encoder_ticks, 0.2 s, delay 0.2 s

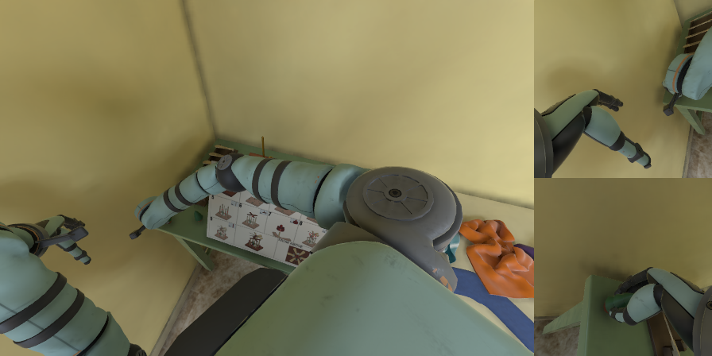R joints 74 7 -99 51 59 -61 109, 556 21 30, 0 0 -100, 100 -9 0, 18, tips 13 24 104, 21 53 105, 5 55 105. L joints 29 -8 -1 126 51 -152 66, 440 155 264, 0 0 -100, -100 0 0, 81, tips 13 10 103, 18 -89 104, 3 -90 105. Torso joints 341. Base. Head -41 49. Camera 72 -51 667, 47 -43 -77, -66 -75 3
2885,2128,926,2631,2722,1350,3291,18,13,24,104,21,53,105,5,55,105,2380,1960,2034,3481,2629,316,2797,81,13,10,103,18,-89,104,3,-90,105,341,0,0,2048,1579,2602

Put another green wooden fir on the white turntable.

2918,2180,949,2724,2748,1293,3313,3,13,29,103,20,51,105,5,54,105,2380,1960,2034,3481,2629,315,2798,81,13,10,103,18,-89,104,3,-90,105,341,0,0,2048,1580,2602
